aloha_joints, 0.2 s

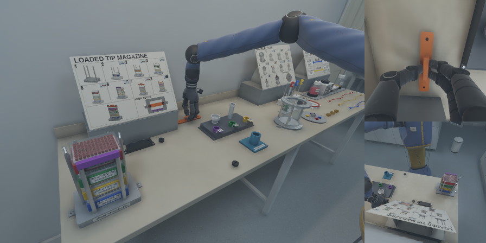R joints 109 44 -128 79 -68 17 -29, 880 -477 32, 1 0 -100, -89 45 -1, 8, tips 0 -15 176, 15 15 178, -15 16 178. Torso joints 605. Base. Camera 433 357 542, 44 -74 -50, -85 -53 4
[1.901, 0.762, -2.226, 1.375, -1.193, 0.300, -0.512, 0.05, 0.000, -0.015, 0.176, 0.015, 0.015, 0.178, -0.015, 0.016, 0.178, 0.605, 0.000, 0.000, 0.000]

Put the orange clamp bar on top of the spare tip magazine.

[1.906, 0.764, -2.225, 1.379, -1.197, 0.300, -0.512, 0.00, 0.000, 0.003, 0.167, 0.015, 0.000, 0.171, -0.015, 0.000, 0.171, 0.605, 0.000, 0.000, 0.000]
